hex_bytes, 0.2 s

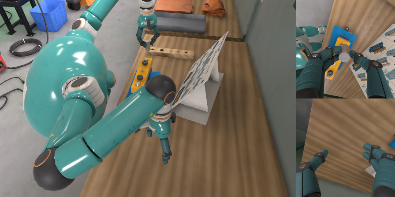R 27 571 358, 0 100 -1, -33 1 94, 86, tips 0 -52 145, 12 51 147, -12 51 147. L -6 538 918, 2 100 0, 98 -2 18, 17, tips 0 17 145, 12 -18 146, -12 -18 147. Base. Camera 784, -1 71 70, 100 1 0

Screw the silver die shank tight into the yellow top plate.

80080080080080080050180080080080080080080080080068C7447FD7FC8043B7FA2800800800800800800800800800800800800
